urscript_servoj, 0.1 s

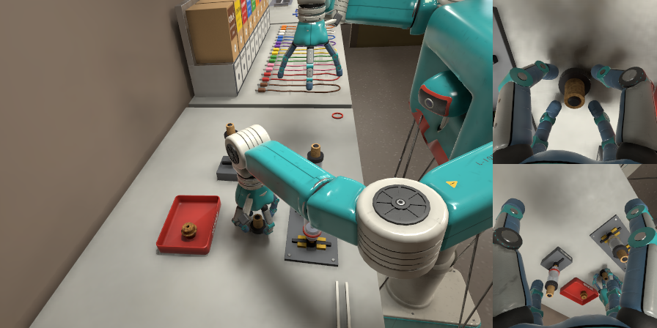R joints 93 29 -50 91 96 -114 -7, 416 -48 256, 0 0 -100, 0 100 0, 126, tips 0 -73 123, 72 0 123, 0 72 123, -72 0 123. L joints 70 48 -66 83 -98 87 89, 527 246 25, -1 0 -100, 74 67 0, 53, tips 0 33 123, 33 0 123, 0 -33 124, -33 0 124. Torso joints 457. Base. Camera 425 689 564, 19 -76 -63, -98 -16 -10
servoj([1.6192, 0.5029, -0.8664, 1.5883, 1.6727, -1.9831, -0.1227]) # right
rq_move(0) # right
set_thumb([0.000, -0.073, 0.123]) # right
set_index([0.072, 0.000, 0.123]) # right
set_middle([0.000, 0.072, 0.123]) # right
set_ring([-0.072, 0.000, 0.123]) # right
servoj([1.2194, 0.8425, -1.1579, 1.4416, -1.7082, 1.5186, 1.5538]) # left
rq_move(148) # left
set_thumb([0.000, 0.033, 0.123]) # left
set_index([0.033, 0.000, 0.123]) # left
set_middle([0.000, -0.033, 0.124]) # left
set_ring([-0.033, 0.000, 0.124]) # left
set_torso([0.457])
set_base([0.000, 0.000, 0.0000])

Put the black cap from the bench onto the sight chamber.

servoj([1.2128, 0.8397, -1.1611, 1.4387, -1.7135, 1.5113, 1.5521]) # left
set_middle([0.000, -0.033, 0.123]) # left
set_base([0.000, 0.000, -0.0002])
